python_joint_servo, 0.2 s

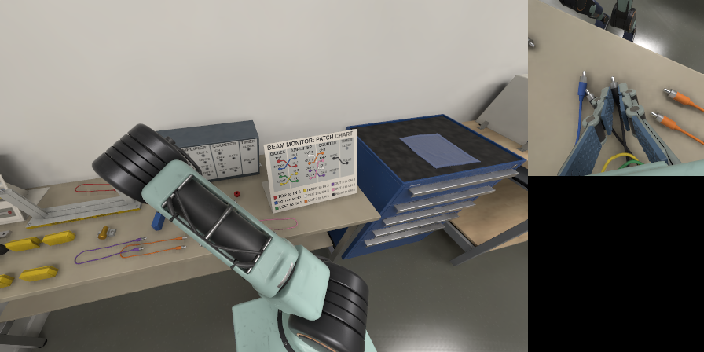R joints -50 56 -22 85 19 64 164, 407 269 23, -30 -22 -93, -62 78 1, 11. Torso joints 419. Base. Head -14 46. Camera -2 115 706, 68 -17 -72, -25 -97 0
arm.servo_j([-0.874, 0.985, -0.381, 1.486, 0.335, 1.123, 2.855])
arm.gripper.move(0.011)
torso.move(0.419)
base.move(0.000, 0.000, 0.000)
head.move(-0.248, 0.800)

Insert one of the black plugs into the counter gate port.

arm.servo_j([-0.879, 0.938, -0.391, 1.531, 0.326, 1.126, 2.846])
arm.gripper.move(0.000)
head.move(-0.248, 0.799)
